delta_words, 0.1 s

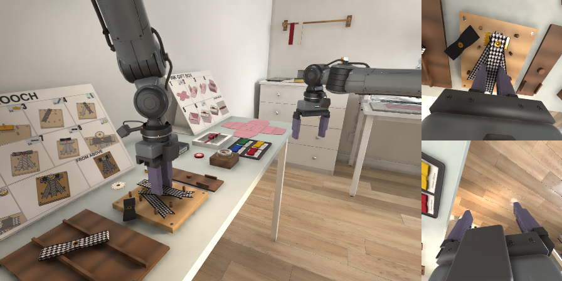R 354 270 796, 0 100 0, 98 0 18, 94. L -122 295 489, 0 100 0, 48 0 88, 26. Base. Camera 344, 0 34 94, 100 1 0

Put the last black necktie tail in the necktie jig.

R right 0 L right 1 down 1 away 1 close 6 B500500500
